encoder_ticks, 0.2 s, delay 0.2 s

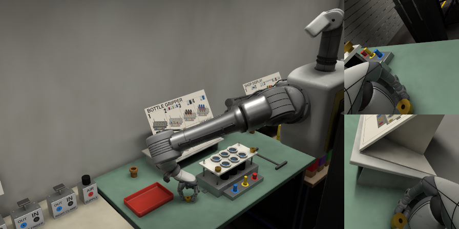R joints 52 34 -66 46 104 -38 -54, 739 -261 20, 0 0 -100, 58 81 -1, 23, tips 15 30 134, 26 69 135, 6 69 135, -11 44 69. L joints 45 57 -81 96 107 -54 -95, 448 267 20, 0 0 -100, 58 81 0, 23, tips 15 -29 135, 26 -68 136, 7 -68 136, -11 -44 71. Torso joints 914. Base. Camera -432 1122 1016, 69 -59 -42, -66 -75 -1
2638,2431,1298,2573,3235,1613,1436,23,15,30,134,26,69,135,6,69,135,-11,44,69,2561,2694,1126,3142,3269,1428,962,23,15,-29,135,26,-68,136,7,-68,136,-11,-44,71,914,0,0,2048

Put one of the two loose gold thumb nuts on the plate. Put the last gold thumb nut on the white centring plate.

2641,2469,1297,2638,3232,1593,1440,8,15,41,132,25,65,134,7,63,133,-11,45,64,2567,2722,1135,3182,3270,1440,1006,7,17,-44,131,25,-59,134,6,-62,133,-11,-44,66,914,0,0,2048
